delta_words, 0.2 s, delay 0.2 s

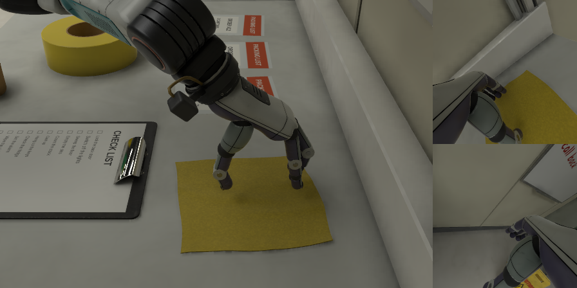R -300 251 149, 0 100 0, 70 0 -71, 93, tips 15 -10 122, 21 103 119, 4 105 123, -13 105 119, -28 101 98. L 54 392 503, -1 100 0, -100 -1 -7, 73, tips 15 -3 122, 21 -91 122, 4 -92 123, -12 -92 120, -28 -93 103. Camera 1307, 0 56 83, 100 1 0

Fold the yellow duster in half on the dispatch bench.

R right 0 L right 30 down 2 away 1 tipaway 0 close 28t500487500i500518501m500518500r500518500l501515504
